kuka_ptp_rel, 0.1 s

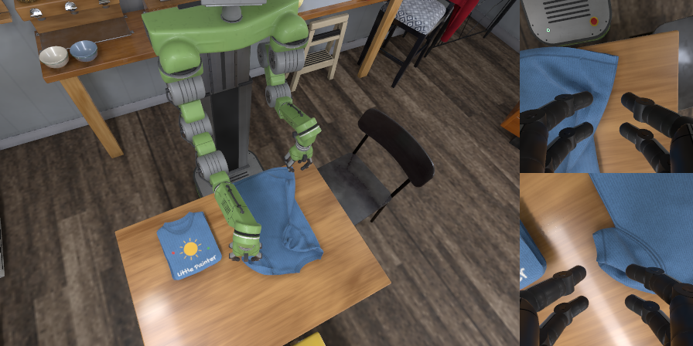R joints 0 20 48 42 55 -142 -10, 607 -200 91, 0 0 -100, 42 91 0, 40, tips 18 -28 147, 18 28 147, -18 28 147, -18 -28 147. L joints -8 -56 91 83 71 -160 -22, 352 160 109, 0 0 -100, 19 98 0, 28, tips 18 22 146, 18 -22 146, -18 -22 146, -18 23 147. Torso joints 638. Base. Camera 863 -344 1205, -43 27 -86, 44 90 6

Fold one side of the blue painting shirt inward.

R: GRIP(39.4)
L: PTP_REL {A1 0.28, A2 -0.16, A3 -0.10, A4 0.24, A5 0.00, A6 0.00, A7 -0.28}
L: GRIP(27.9)
